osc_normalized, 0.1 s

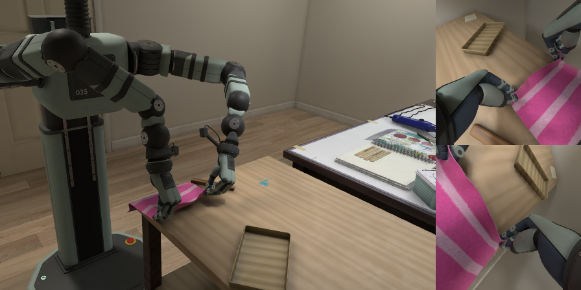R 489 12 22, -26 -19 -95, 96 9 -28, 0, tips 9 33 105, 20 39 104, 4 43 107, -10 38 103. L 480 170 30, -34 -47 -82, -94 16 30, 0, tips 12 -34 105, 18 -42 105, 2 -37 105, -11 -38 102. Camera 1144 -388 544, -69 61 -39, 64 76 5

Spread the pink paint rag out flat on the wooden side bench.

[0.102, 0.013, -0.008, 0.009, -0.006, -0.012, 1.00, 0.000, 0.000, 0.000, 0.000, 0.000, 0.000, 0.000, 0.000, 0.000, 0.000, 0.000, 0.000, 0.098, 0.017, -0.006, 0.017, -0.015, 0.001, 1.00, 0.000, 0.000, 0.000, 0.000, 0.000, 0.000, 0.000, 0.000, 0.000, 0.000, 0.000, 0.000]
